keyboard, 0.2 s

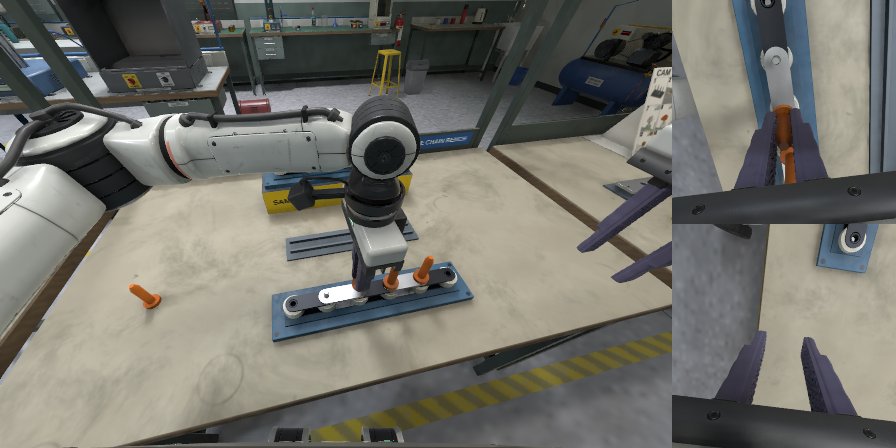R 388 264 184, 0 100 0, -20 0 98, 40. L 44 357 206, 0 100 0, -21 0 98, 15. Base. Camera 451, 0 72 69, 100 0 0

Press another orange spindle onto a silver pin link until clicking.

L> f4 x9
